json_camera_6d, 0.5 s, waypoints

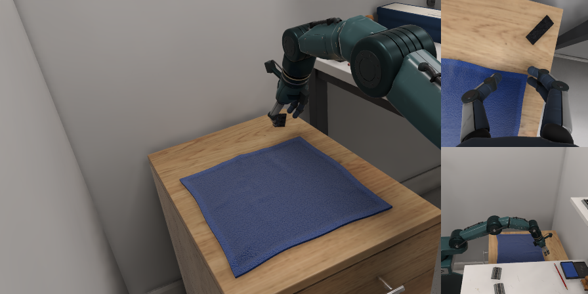R 154 -73 967, -3 58 82, 79 -48 37, 39, tips 0 -27 123, 10 26 123, -10 26 123. Camera 524, -15 -85 -50
{"arm": {"position": [0.154, -0.073, 0.967], "rotation": [-0.610, -0.658, 0.442, 0.792, -0.482, 0.375], "gripper": 0.039, "thumb": [0.000, -0.027, 0.123], "index": [0.010, 0.026, 0.123], "middle": [-0.010, 0.026, 0.123]}}

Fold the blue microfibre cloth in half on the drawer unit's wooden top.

{"arm": {"position": [0.161, -0.033, 0.986], "rotation": [-0.608, -0.648, 0.459, 0.793, -0.476, 0.380], "gripper": 0.040, "thumb": [0.000, -0.028, 0.123], "index": [0.010, 0.027, 0.124], "middle": [-0.010, 0.027, 0.124]}}
